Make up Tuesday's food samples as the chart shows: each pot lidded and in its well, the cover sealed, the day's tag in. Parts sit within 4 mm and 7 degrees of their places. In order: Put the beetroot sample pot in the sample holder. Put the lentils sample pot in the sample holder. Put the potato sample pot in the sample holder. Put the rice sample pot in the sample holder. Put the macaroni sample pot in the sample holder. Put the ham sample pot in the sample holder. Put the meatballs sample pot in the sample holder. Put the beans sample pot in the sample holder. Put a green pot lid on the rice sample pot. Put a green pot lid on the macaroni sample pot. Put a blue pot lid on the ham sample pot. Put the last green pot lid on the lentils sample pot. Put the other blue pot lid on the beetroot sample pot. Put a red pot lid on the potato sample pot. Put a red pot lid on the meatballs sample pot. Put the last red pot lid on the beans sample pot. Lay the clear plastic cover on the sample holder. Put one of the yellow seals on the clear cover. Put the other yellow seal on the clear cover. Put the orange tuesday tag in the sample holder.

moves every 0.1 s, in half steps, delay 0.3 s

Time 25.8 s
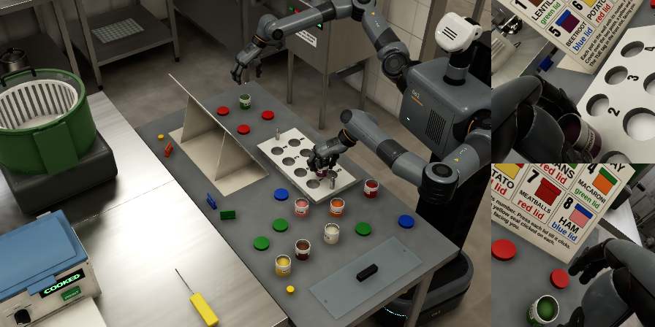C543 R492802695501600501410501457070t517503624i528590624m506590625r487540567e599737713 L555817581492600500599508510038t517482624i526427625m506428624r486457557e619759501

L512508507
Lt500487498m500506499
hold
hold
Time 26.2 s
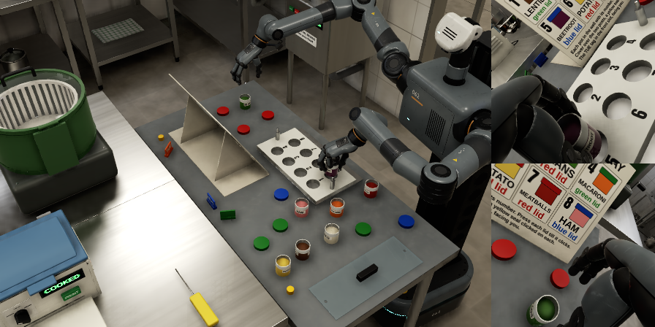C543 R492802695501600501410501457070t517503624i528590624m506590625r487540567e599737713 L562820584493600500599507510038t517482624i526427625m506428624r486457557e619760502

L500500500
L498504499
L498508499t501488498i500506499
L498510499
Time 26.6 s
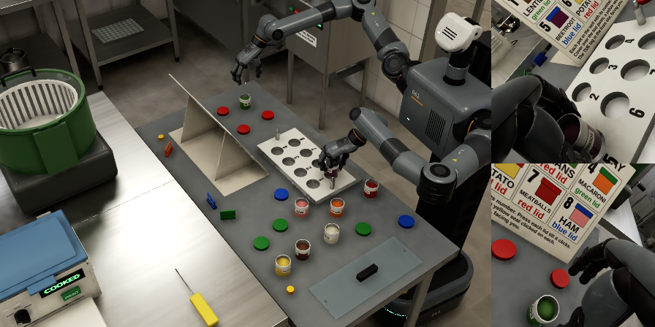C543 R491802695501600501410501457070t517503624i528590624m506590625r487540567e599737713 L562820584493600500599507510038t516482624i526427625m506428625r486457557e619760502

L500510500
L500510500m500506498
L500510500
L500510500
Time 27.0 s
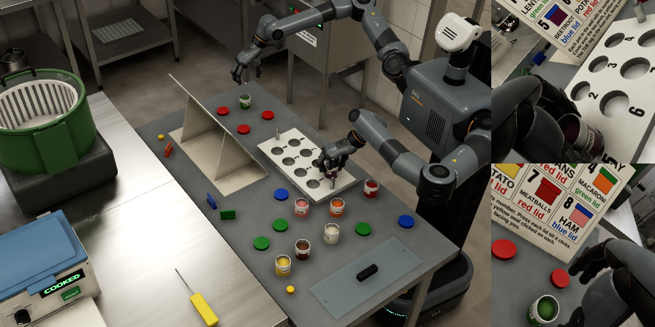C543 R491802695501600501410501457070t517503624i528590624m506590625r487540567e599737713 L562822584493600500599507510038t516482624i526427625m506428625r486457557e618761502

L500510500
L500508500
L502508499
L502508499
